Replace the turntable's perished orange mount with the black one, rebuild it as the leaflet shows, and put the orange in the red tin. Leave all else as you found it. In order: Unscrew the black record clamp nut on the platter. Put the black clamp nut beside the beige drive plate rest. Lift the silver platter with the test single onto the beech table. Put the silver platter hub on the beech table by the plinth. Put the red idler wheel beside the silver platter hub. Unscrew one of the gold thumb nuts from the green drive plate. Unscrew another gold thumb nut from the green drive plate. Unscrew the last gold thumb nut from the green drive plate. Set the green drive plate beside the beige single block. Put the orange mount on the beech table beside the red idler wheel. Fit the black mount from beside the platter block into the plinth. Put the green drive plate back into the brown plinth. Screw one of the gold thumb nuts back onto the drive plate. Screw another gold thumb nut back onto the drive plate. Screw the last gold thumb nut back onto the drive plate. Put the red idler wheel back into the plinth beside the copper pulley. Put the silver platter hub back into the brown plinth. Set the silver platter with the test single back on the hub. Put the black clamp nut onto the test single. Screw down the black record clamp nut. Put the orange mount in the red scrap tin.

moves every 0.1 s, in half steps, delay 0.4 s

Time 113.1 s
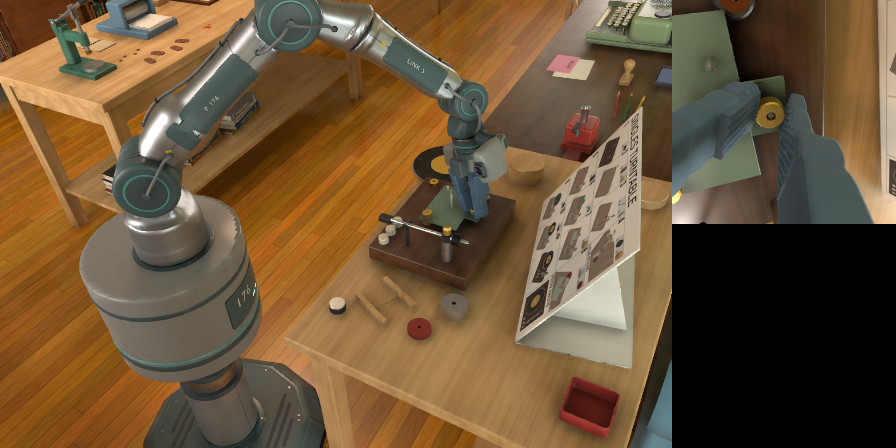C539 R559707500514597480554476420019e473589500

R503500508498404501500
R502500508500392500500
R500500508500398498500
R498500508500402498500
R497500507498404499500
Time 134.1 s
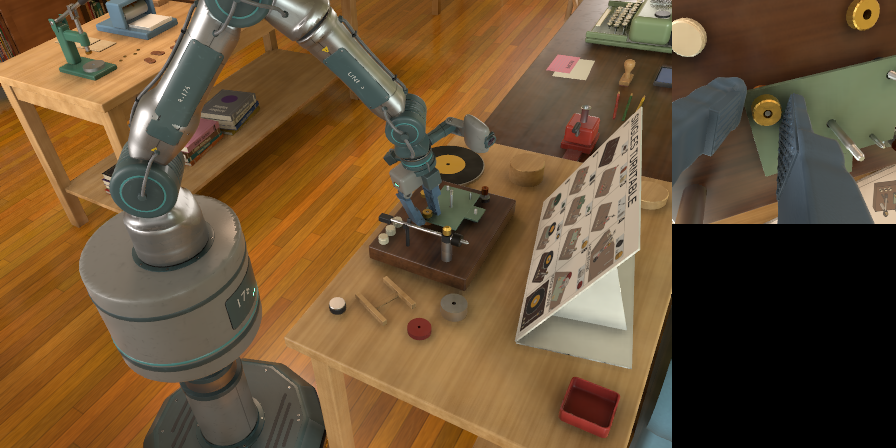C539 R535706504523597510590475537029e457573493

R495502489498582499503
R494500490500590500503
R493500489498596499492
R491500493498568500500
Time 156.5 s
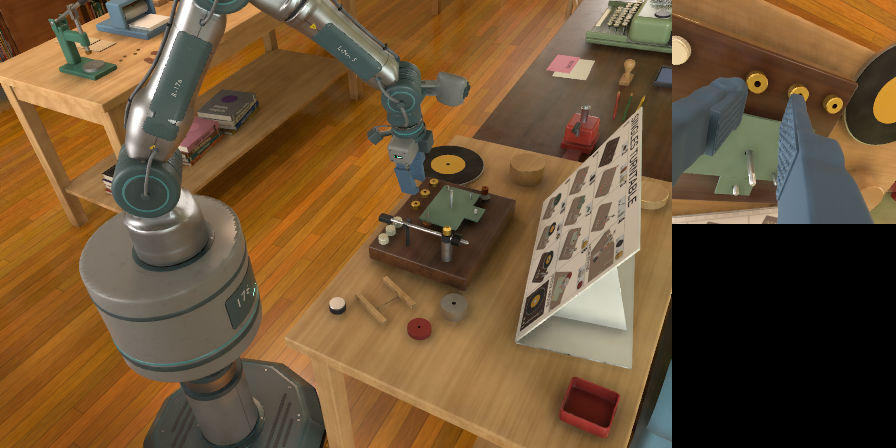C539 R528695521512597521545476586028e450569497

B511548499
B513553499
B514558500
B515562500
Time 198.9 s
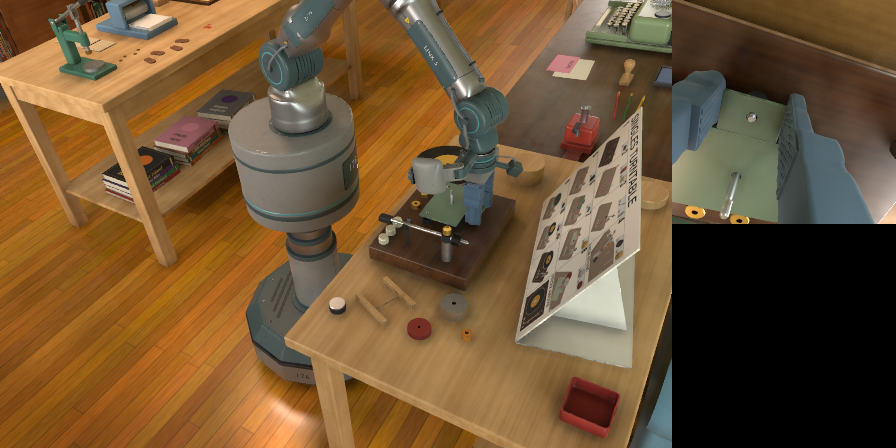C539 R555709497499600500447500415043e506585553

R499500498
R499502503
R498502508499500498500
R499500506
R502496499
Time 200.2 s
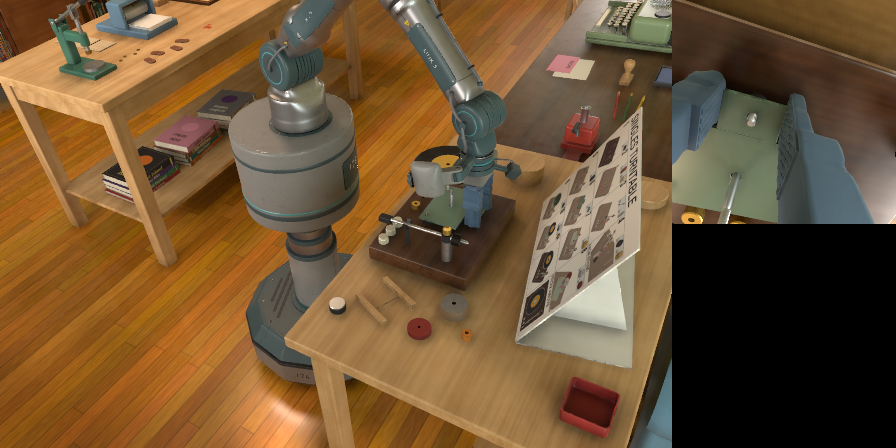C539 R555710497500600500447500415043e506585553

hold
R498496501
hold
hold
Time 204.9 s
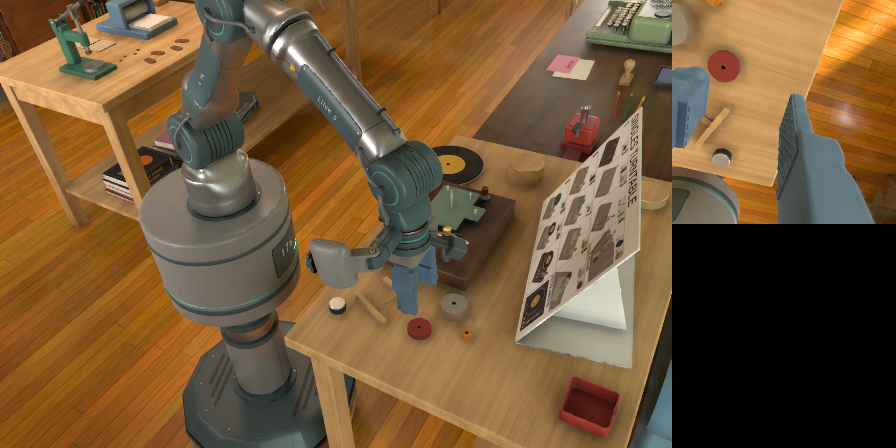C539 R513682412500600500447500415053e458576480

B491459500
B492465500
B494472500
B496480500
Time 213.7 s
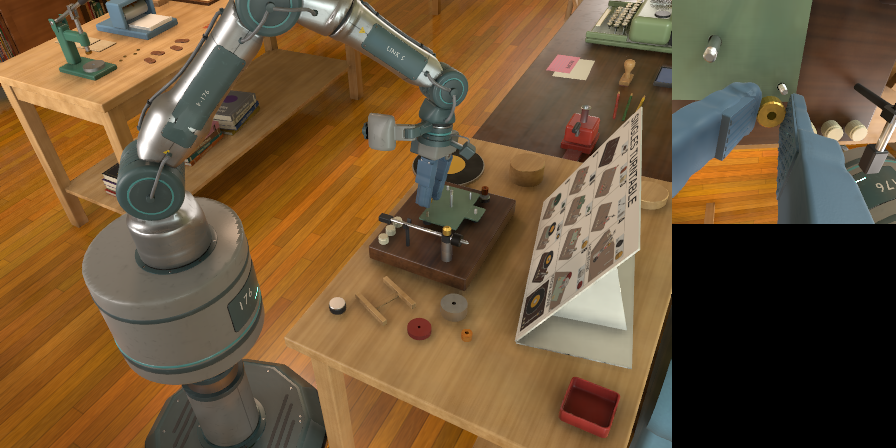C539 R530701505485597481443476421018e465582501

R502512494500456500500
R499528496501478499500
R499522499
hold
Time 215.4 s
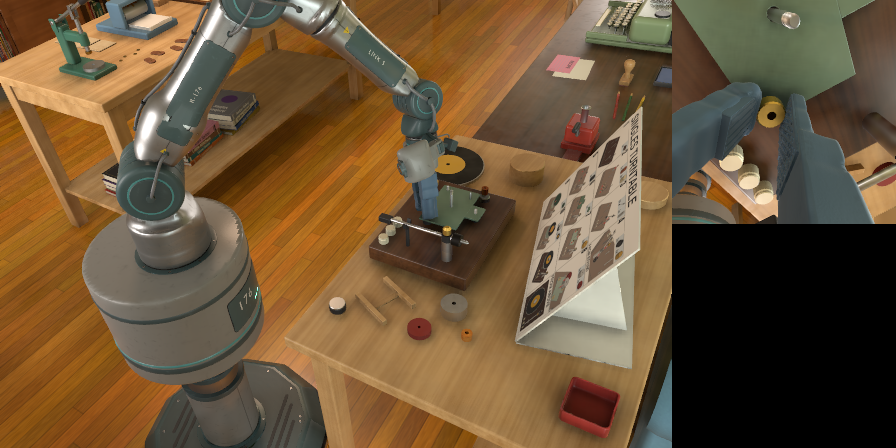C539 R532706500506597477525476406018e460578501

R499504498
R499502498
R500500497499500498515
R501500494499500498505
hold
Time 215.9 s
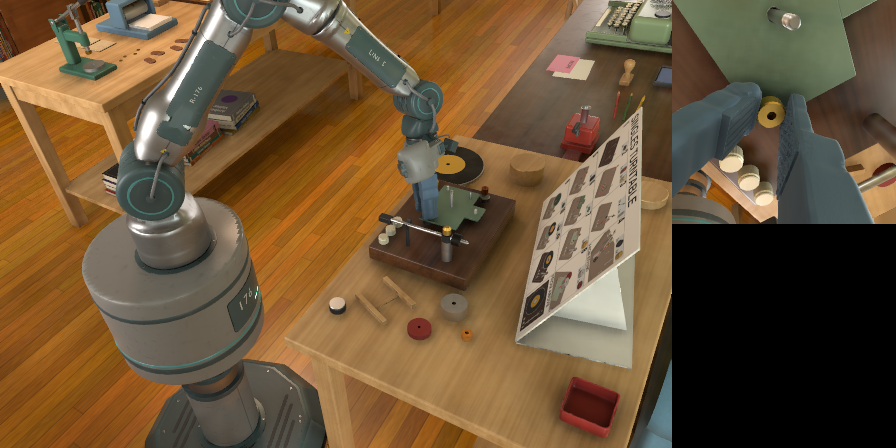C539 R532706500506597477525476406018e461578501

hold
R498500501500500500492
hold
R496498498500526500500
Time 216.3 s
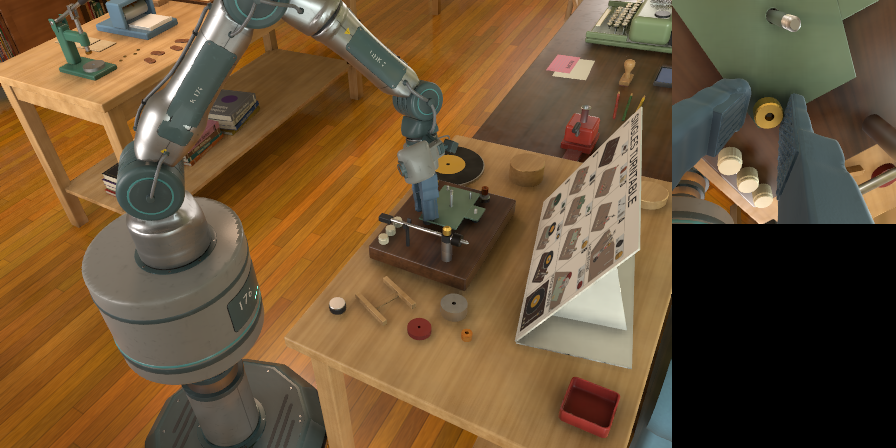C539 R533706500506597476525476406027e461578501

R490498498500574500493
R489498500500608500500
R486498502500620500500
R487498505498620499500
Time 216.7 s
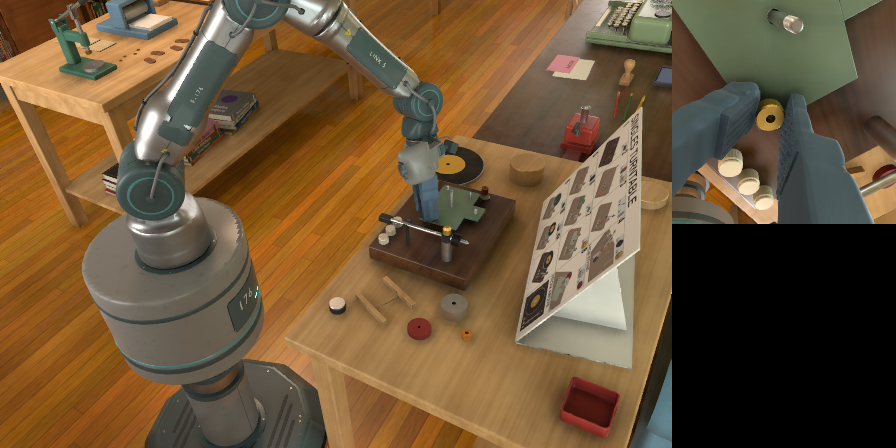C539 R533707500506597477525476406019e461578501

R491498506498620500500
R492498508500622498500
R494498510500622498500
R496498511500620500500
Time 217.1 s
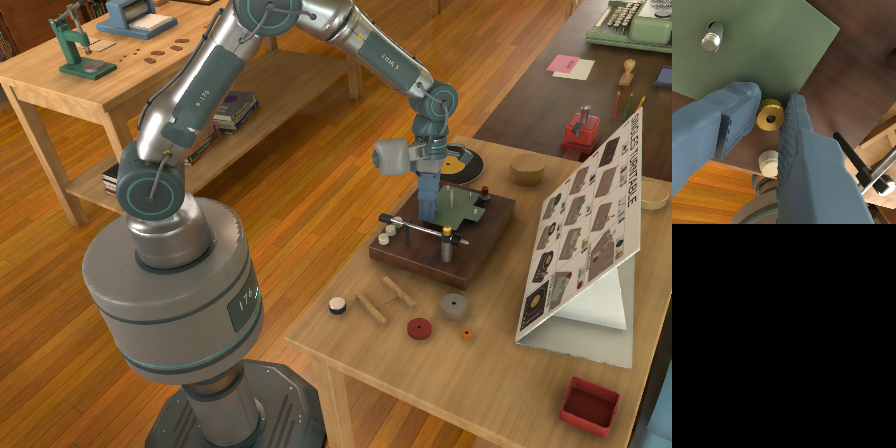C539 R530707501487597479451476416019e467584500

R500498513500620500500
R503498512501622498500
R506498510501622498500
R508498508500620500500
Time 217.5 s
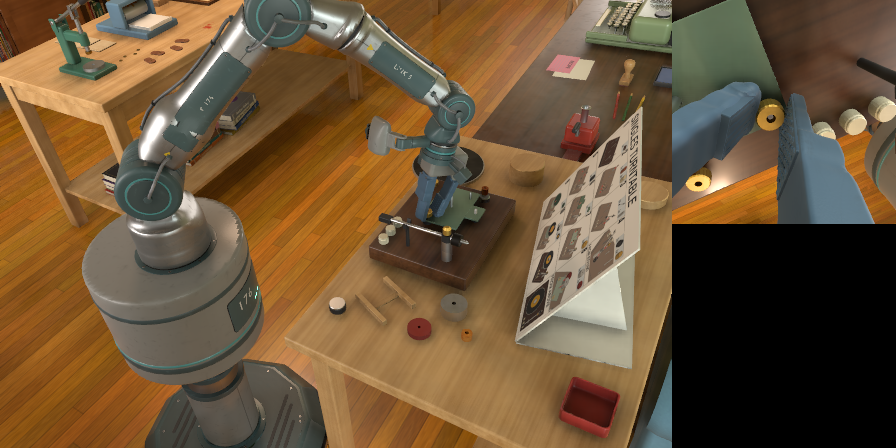C539 R529707502476597493406476475019e470585497

R510498506500620500500
R513498503500622498500
R514498502499622498500
R514498499499620498500
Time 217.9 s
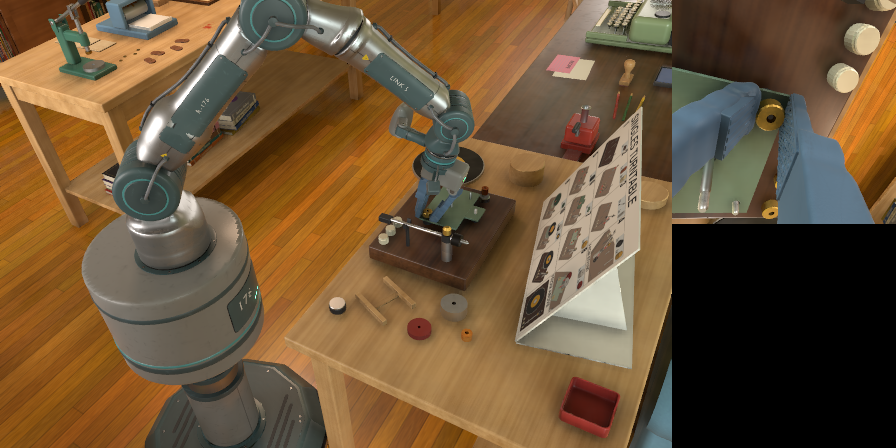C539 R529707505480597514422476558019e469584491

R514498496500620500500
R513498493500614500500
R511498490499604498500
R509498490498596498500
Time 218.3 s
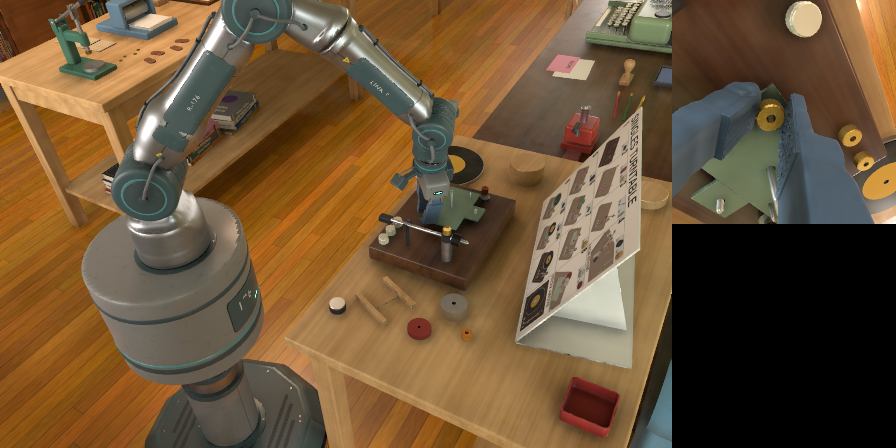C539 R532707506501597524507476597019e462578489

R507498489500588498500
R505498490501582497500
R503498489501580497500
R502498489499580498500
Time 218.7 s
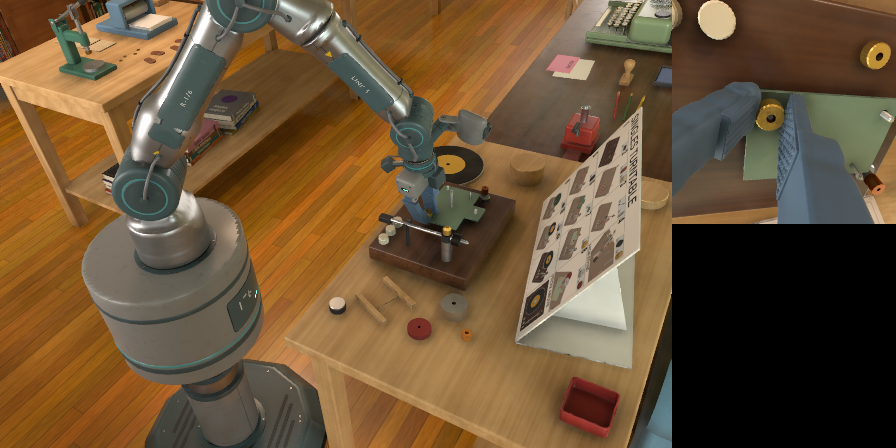C539 R534707506516597517569477568019e458575491

R500498489499580499500
R498498489501582498500
R497498489501588498500
R493498489500596500500
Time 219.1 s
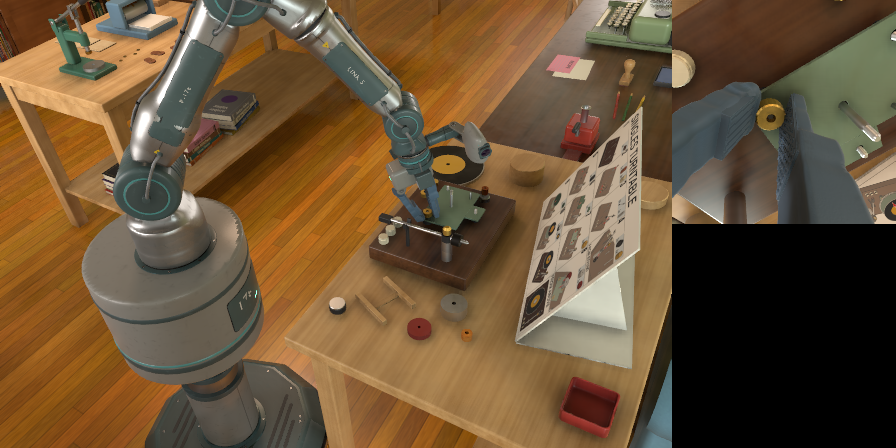C539 R535707504523597503596477514019e456574494

R495498491500578500514
R498496492498538498505
R501494496500488500509
R503498504500438500500
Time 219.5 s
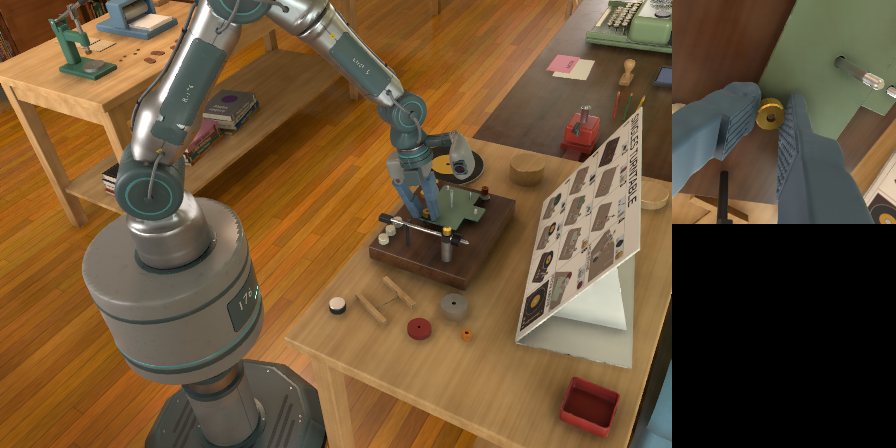C539 R534707502521597489587476456019e457575498

R505496507500410500500
R504496508500410500500
R502496509500416498500
R501496509501418498500
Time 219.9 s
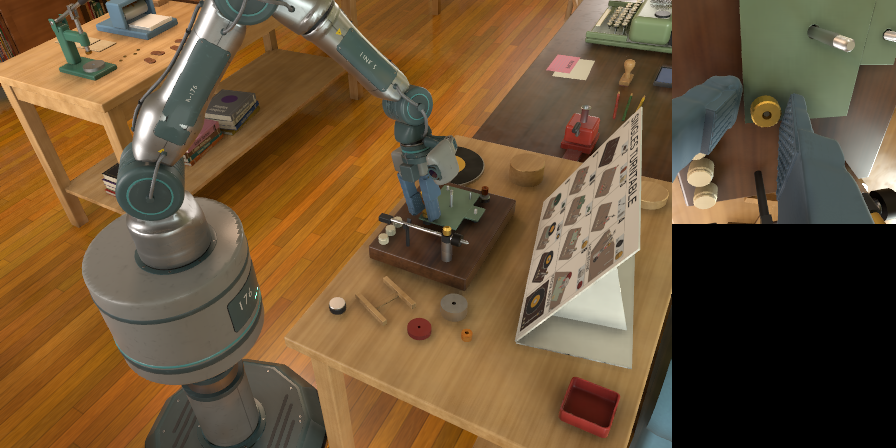C539 R534707501517597483570476433025e458576499

R498496508501420498500
R496498509503420500500
R494498508503418500500
R493498507500414500500
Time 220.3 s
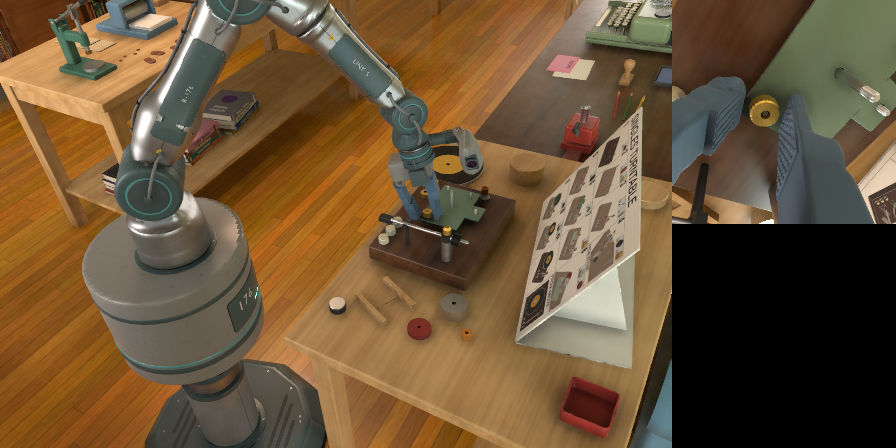C539 R536706503524597498597476495029e456574495

R490498507500410500500
R488496508502402499500
R485496508502390500500
R484498505502382500500
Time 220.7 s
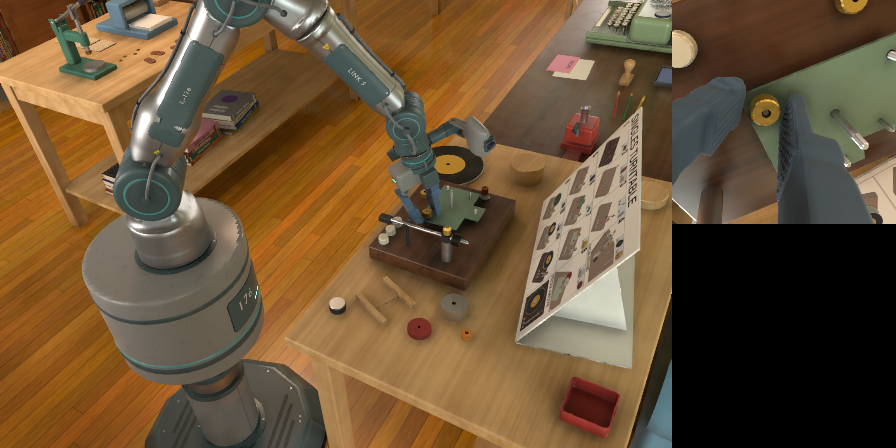C539 R535706505520597512583477551029e457574492

R483498502502380501500
R483498498502380501500
R484500494502378501500
R486500491501378502500
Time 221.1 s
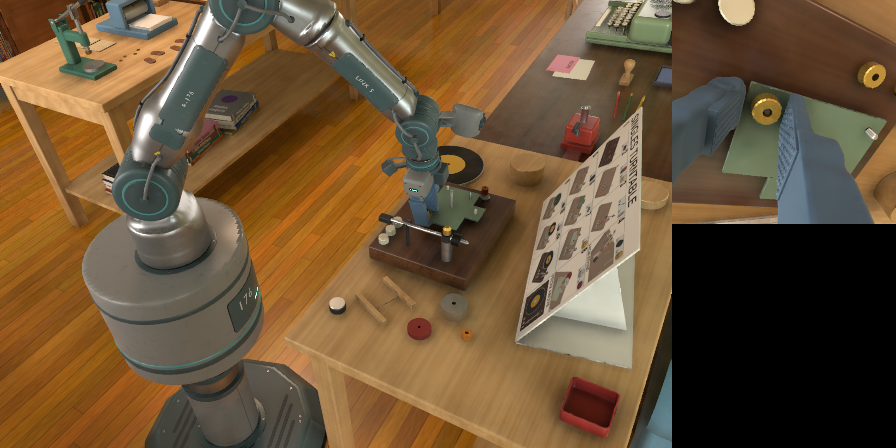C539 R533706507509597521535477591029e460576490

R486500489501380502500
R489500488498380502500
R492500486500380502500
R496500484499380502500
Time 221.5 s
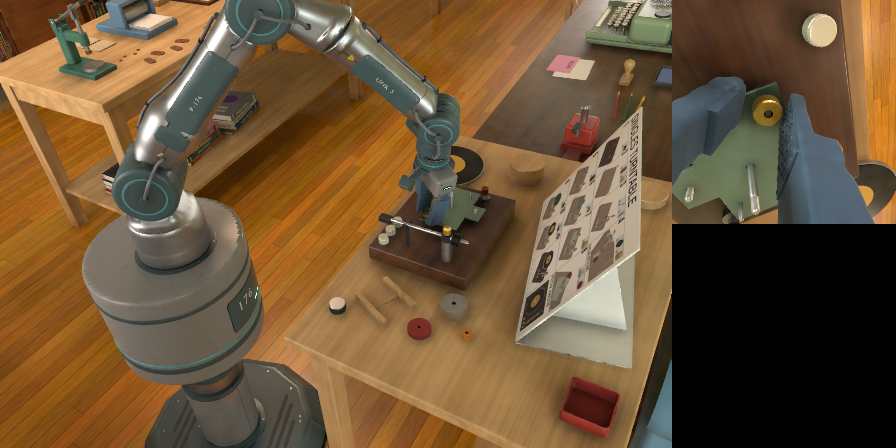C539 R530706506488597520451477584029e465581490

R499500484499380502500
R503500487499380502500
R504500489498380501500
R507500490498378501500
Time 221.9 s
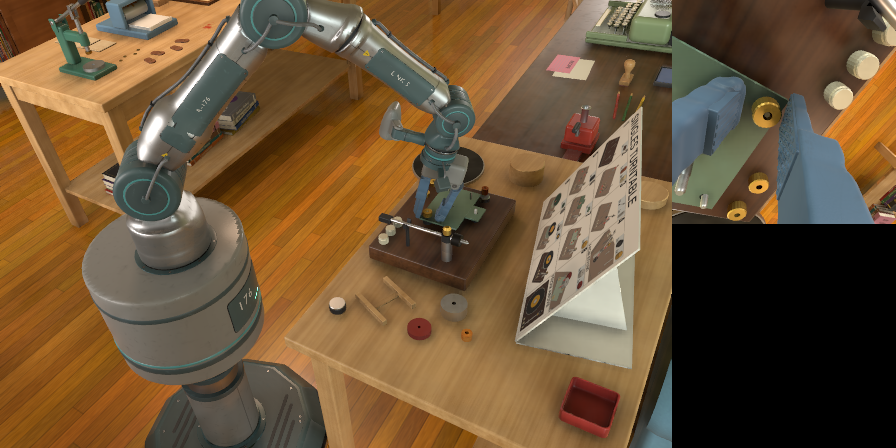C539 R528706503477597504404476515029e469584494

R508500492498378500500
R510502496500378500503
R511502499500380500503
R506502501498406499494
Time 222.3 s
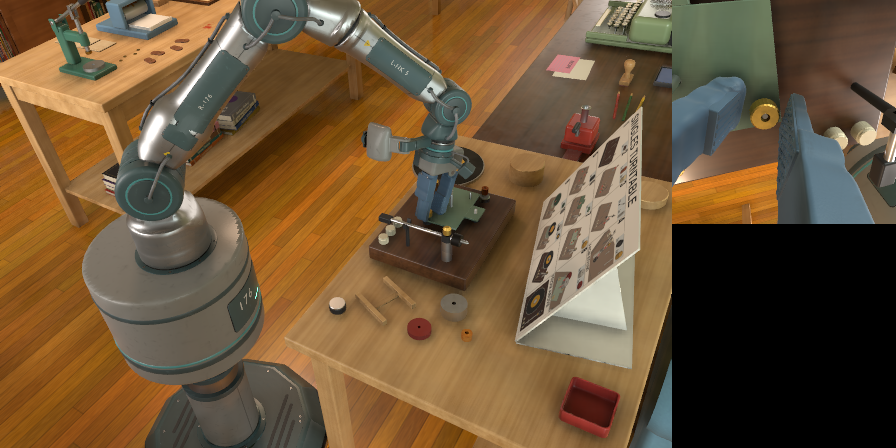C539 R530706500484597482436476427029e466583500

R499506502497452500500
R496506501498486501483
R498502501
R499500498499502498500
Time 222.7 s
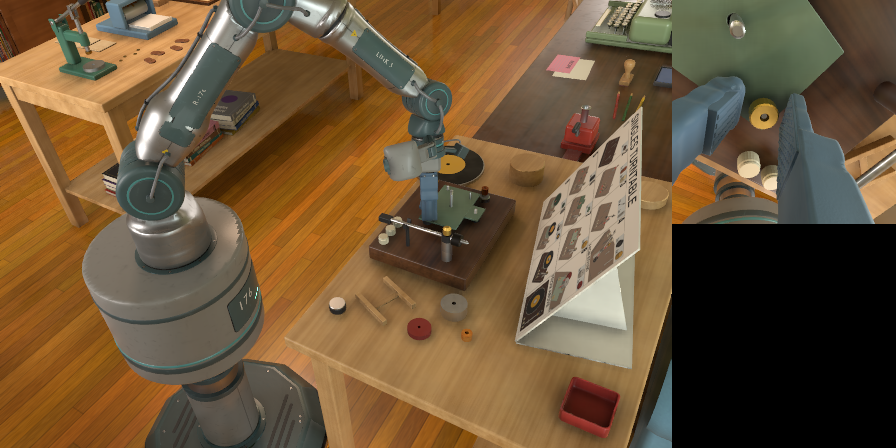C539 R533706499504597477514477404032e461578500

hold
R499500498499502498493
hold
R499500498502500499504
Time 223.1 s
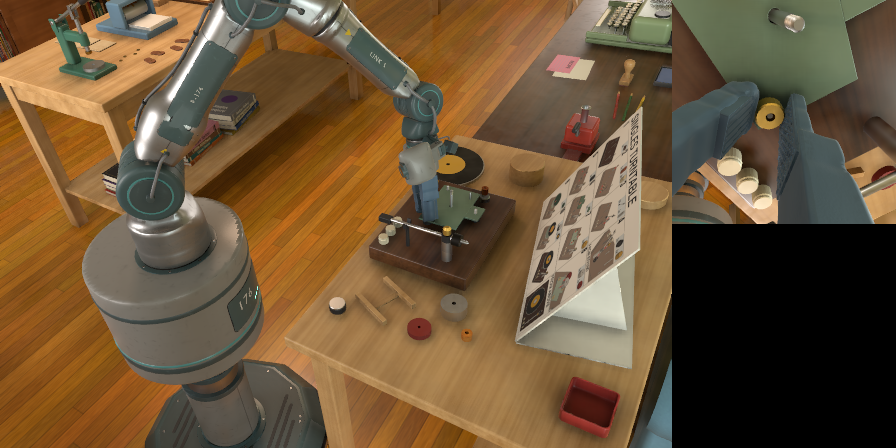C539 R533707500506597477527476407020e461578501

hold
hold
hold
R493500498499552498500
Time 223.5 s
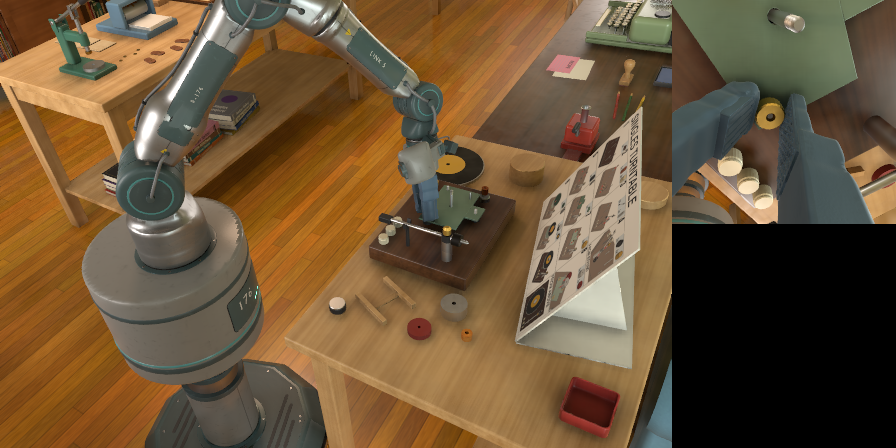C539 R533707500506597476526476407019e461579501

R488500497499600498500
R486502500500620500500
R487502502500622500500
R488500504500622500504
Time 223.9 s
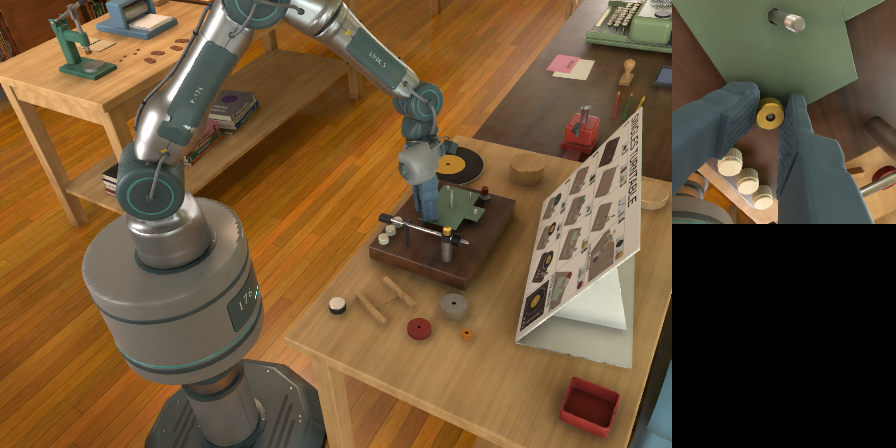C539 R533707500506597477526476407019e461578501

R489500507500622498500
R491502509500622498500
R495502510499622498500
R497502511500622500500
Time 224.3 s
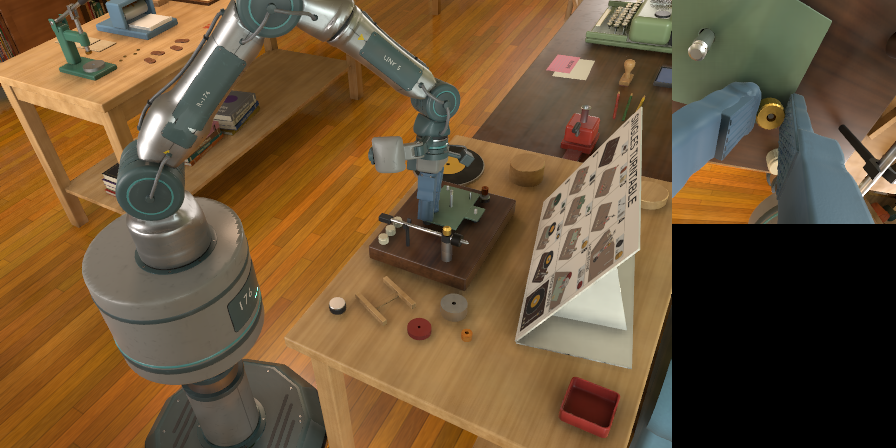C539 R530707501485597480442475422018e468584500

R500502511501622499500
R502502511501622498500
R507502511500622500500
R509502509500622500500
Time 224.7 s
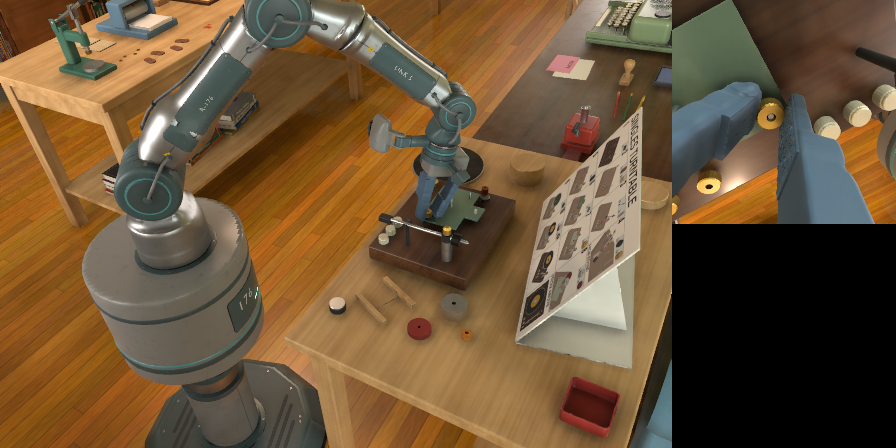C539 R529707503476597496404476485018e470585496

R511500507500622498500
R511502503499622498500
R512502500500622500500
R513502496500622500500
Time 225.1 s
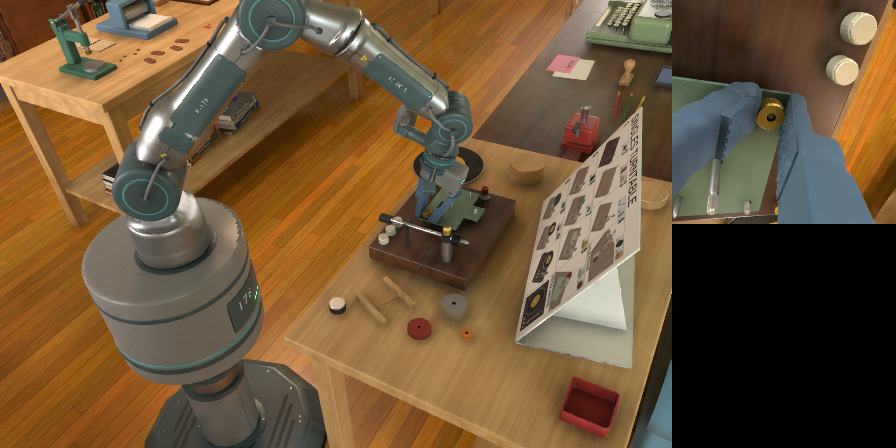C539 R529707506484597518436476573018e467582490

R513502494500620500500
R509500493499610497500
R507500491498600498500
R506500492500594498500
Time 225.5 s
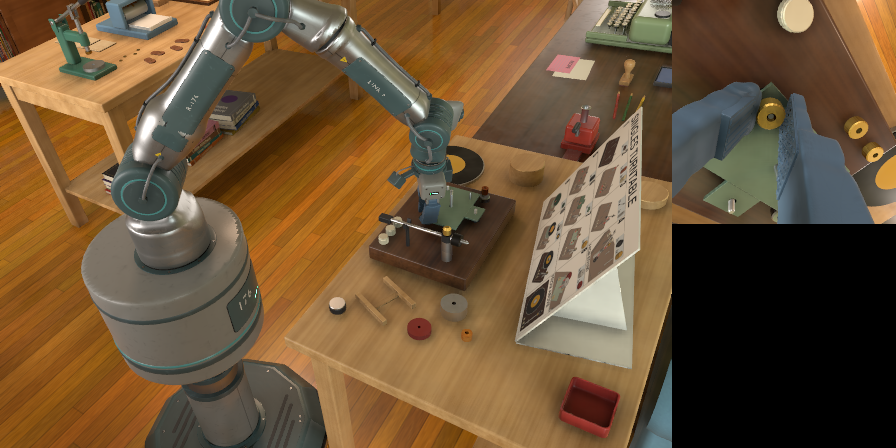C539 R532707506501597524506476597018e463578489

R504500491502586500500
R502500490502582499500
R501500490499582498500
R501500489499582498500
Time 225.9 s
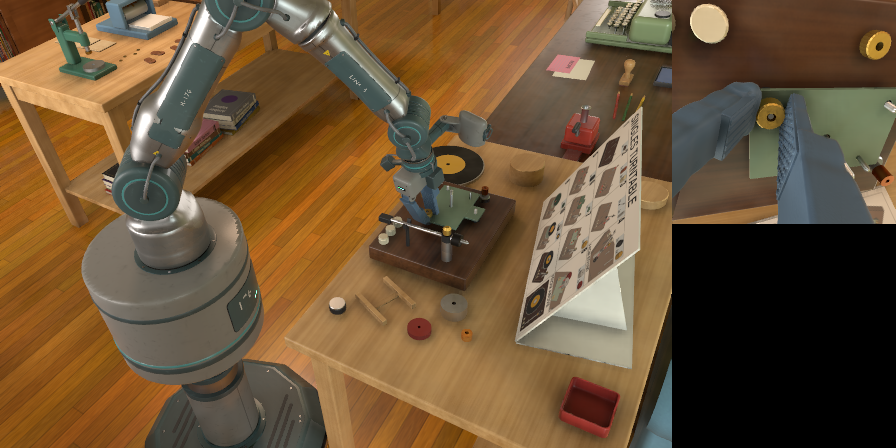C539 R534707505519597513580476556018e457574492

R499500489501580498500
R497500489501584498500
R496500490501592498500
R494500490500592498515
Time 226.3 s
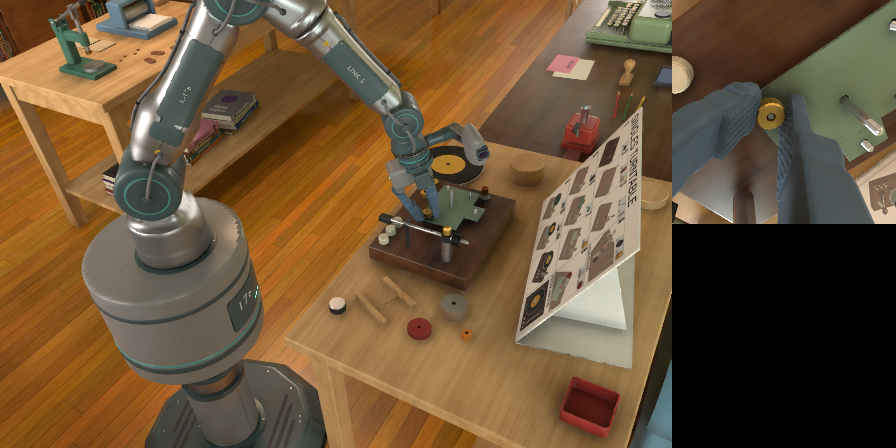C539 R535707504524597501597476507018e456574495

R497498492500560498505
R499496494500516500510
R502498500500464500500
R507498505500422500500
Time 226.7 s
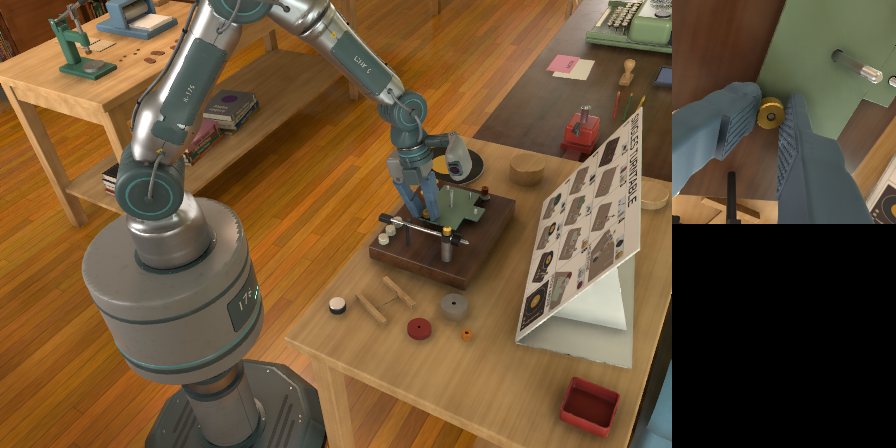C539 R534707502520597487583476449018e457575498

R505496508500408500500
R503494508500412498500
R500496508501418498500
R499498508501420498500
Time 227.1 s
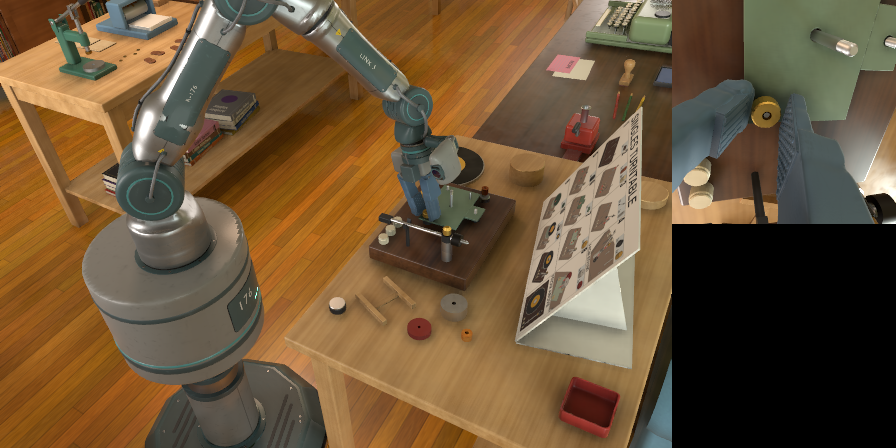C539 R535707501519597486579476443028e457575498

R497500508501420498500
R495500509501420498500
R494500508502416499500
R493500507503410501500
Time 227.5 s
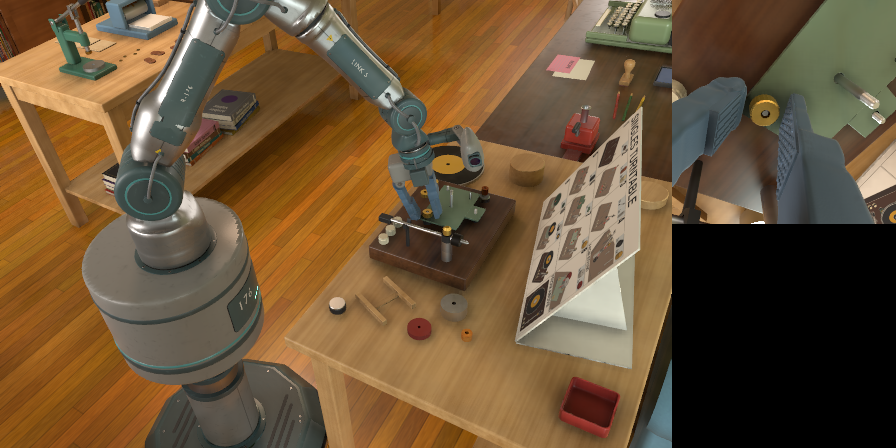C539 R536706503524597500597476502028e456574495

R492500508502406499500
R490498508502396500500
R484496507502386500500
R482496501502380500500
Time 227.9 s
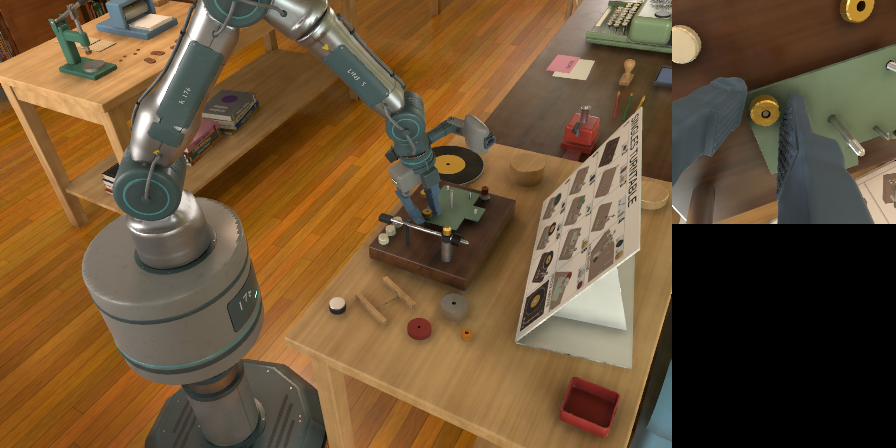C539 R535706506519597513578477557028e458575491

R483498500502378501500
R484500499500378500500
R485502495501380501500
R486502492501380502500
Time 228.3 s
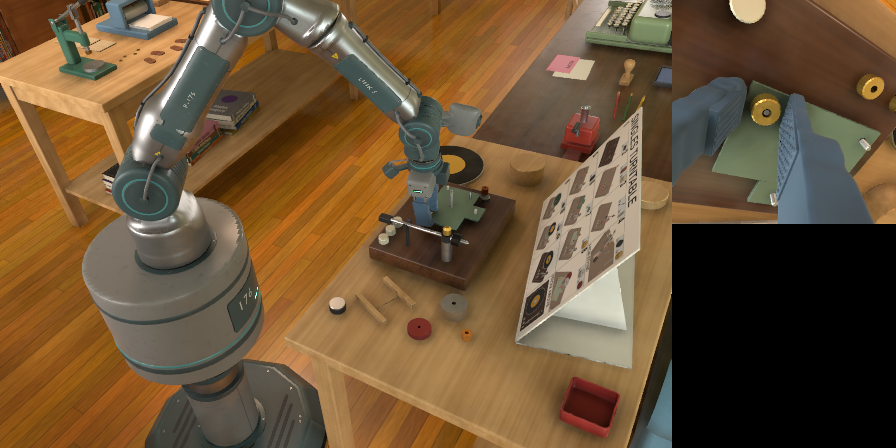C539 R532706507504597523515476596029e462578489

R488502489501378502500
R491502489500378502500
R494502489502378502500
R497502486501378503500
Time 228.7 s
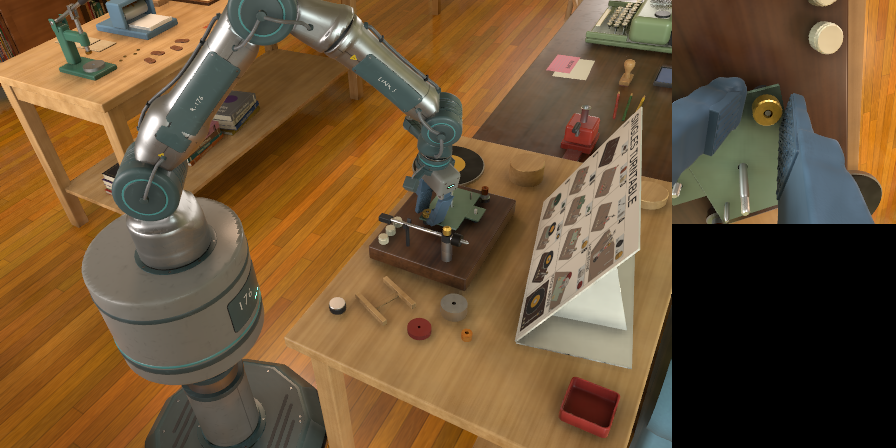C539 R529706506486597519442477578028e466581490

R498502486500378503500
R502502487499380501500
R503502489498380501500
R505502490499378502500
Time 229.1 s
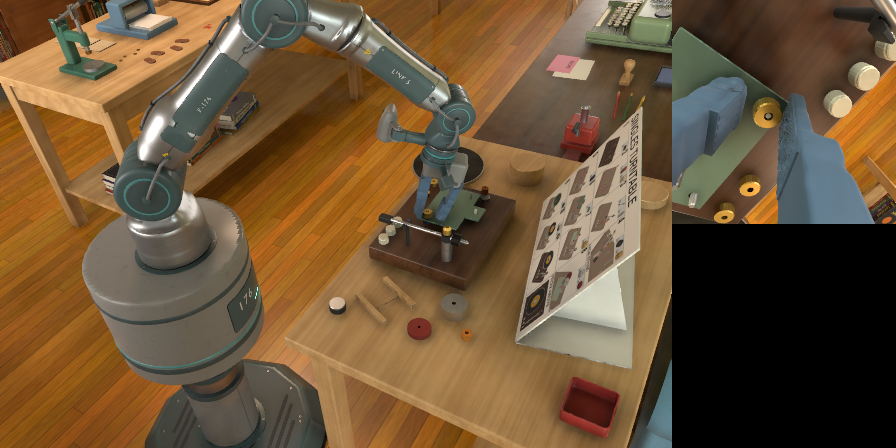C539 R528706503477597500403477505028e469584495

R508502492498378502503
R509502495498378502503
R507502498498386499495
R502504501498428499500
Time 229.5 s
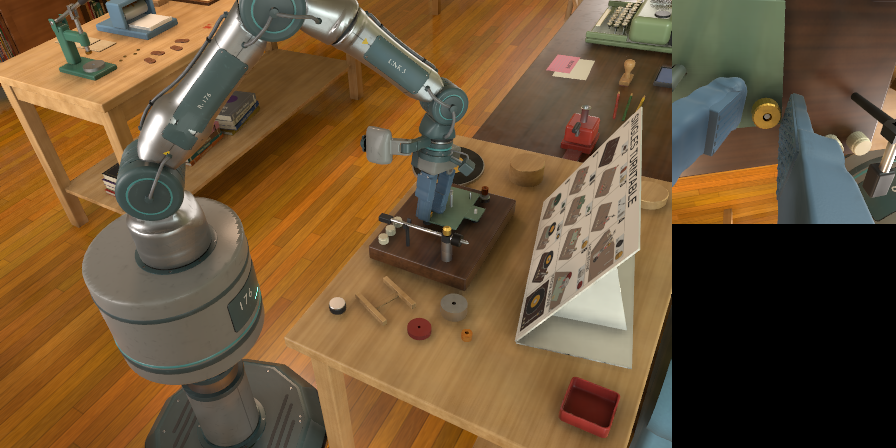C539 R530706500485597483435477427028e467583499

R496508501497474500484
R496510501
hold
R499504498499500498500
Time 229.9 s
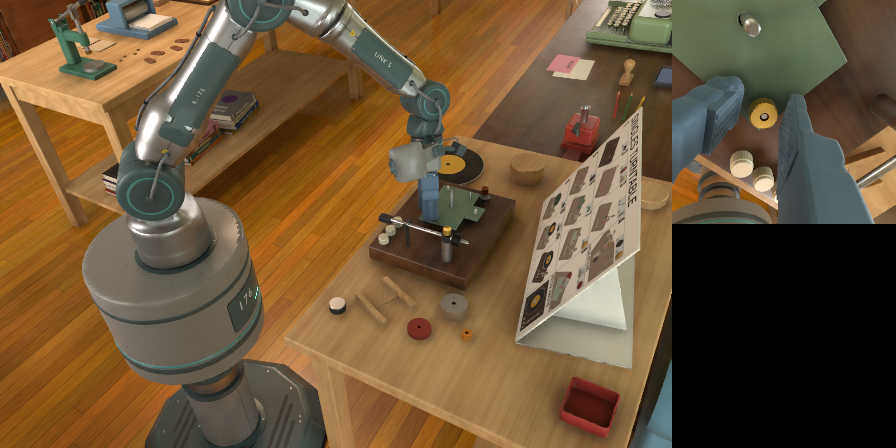C539 R533706500504597477514477404031e462579500

R499504498499500498493
R499504498499500498504
hold
hold
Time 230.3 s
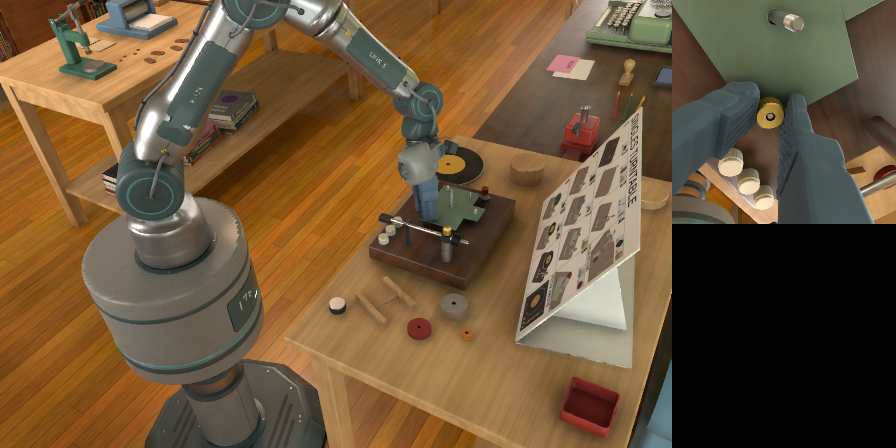C539 R533707500506597477526476406019e461578501

hold
hold
hold
R493502498500550500500
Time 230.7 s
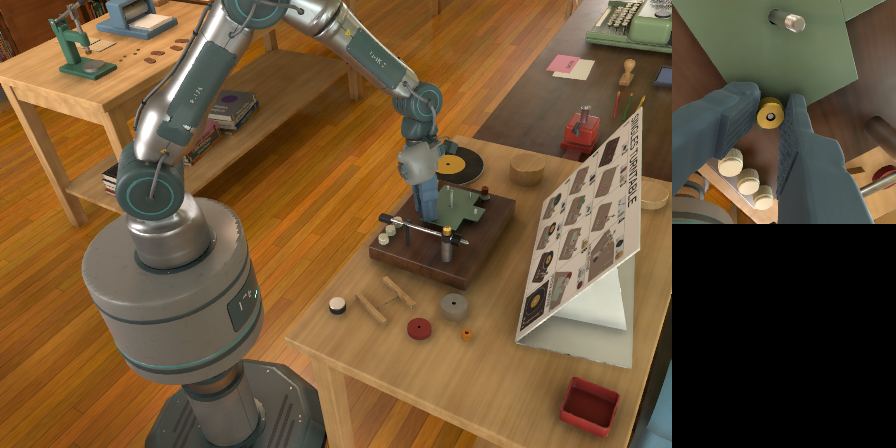C539 R533707500506597477526476407019e461578501

R488500497500600500500
R487500499499620499500
R487500502498622499500
R488500504500622500500
R489502507500622498500
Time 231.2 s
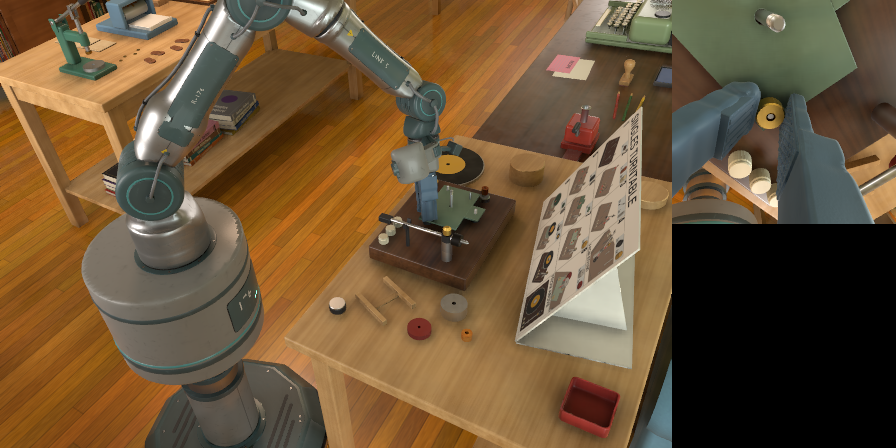C539 R532707500501597476503476403019e462579501

R493502509500622498500
R495500510499622498500
R497500511502622499500
R500502511501622499500
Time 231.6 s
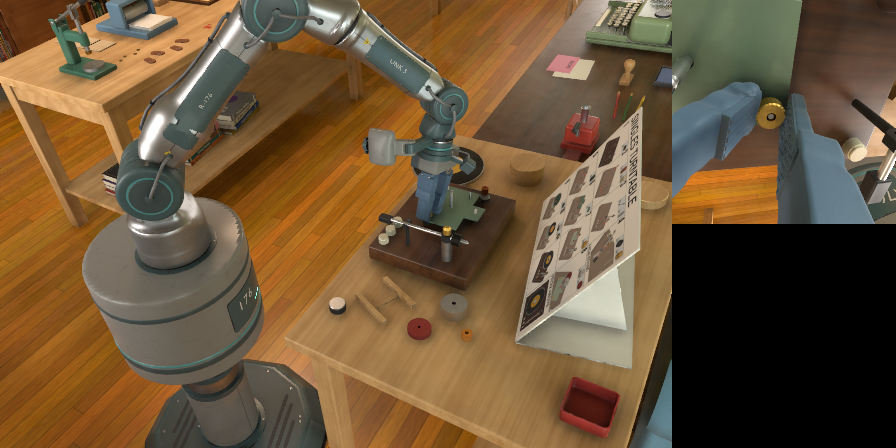C539 R529707502480597486420475445018e469585499

R504502512501624498500
R507502511500624500500
R509502509500622500500
R511502507500622500500
